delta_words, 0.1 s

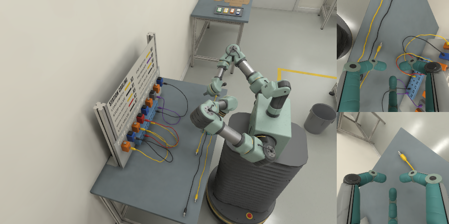R 286 1198 1267, 10 74 66, -10 67 -74, 32, tips 0 -24 133, 21 12 133, -21 12 133. L 175 1111 825, -52 83 -19, -61 -52 -59, 31, tips 0 23 133, 21 -12 133, -21 -12 133. Base. Camera 1299, -3 75 67, 100 3 0

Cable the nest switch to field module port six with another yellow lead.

R right 34 down 24 away 8 tipaway 1 cw 3 open 1i500500500m500500500 L left 8 down 67 tipnear 6 ccw 6 close 1t500500500i500500500m500499501 B500500500
